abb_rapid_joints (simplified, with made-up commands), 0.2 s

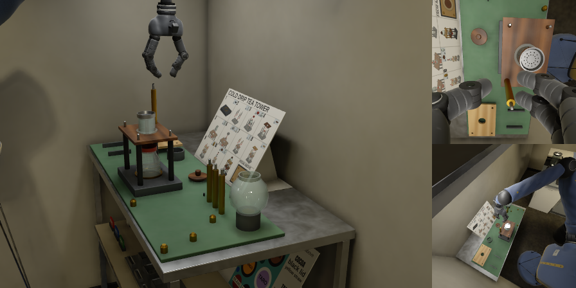R joints 138 18 -120 99 -72 45 -23, 718 -32 382, -5 0 -100, -99 -15 5, 32, tips 0 -28 176, 15 26 178, -15 27 178. Torso joints 603. Base. Camera 482 -1605 643, 24 92 -31, 97 -25 1
MoveAbsJ [137.6,17.6,-119.7,99.1,-71.6,44.6,-22.8], v10, fine, tool0;
g_MoveTo 31.6;
Set_thumb [0.0,-27.6,176.4];
Set_index [15.2,26.4,177.9];
Set_middle [-15.2,26.5,177.9];
Set_torso [603.3];
Set_base [0.0,0.0,0.0];

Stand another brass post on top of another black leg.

MoveAbsJ [138.0,19.7,-122.4,98.1,-72.7,44.2,-27.7], v300, fine, tool0;
g_MoveTo 31.8;
Set_thumb [0.0,-26.9,176.5];
Set_index [15.2,26.3,178.0];
Set_middle [-15.2,26.5,177.8];
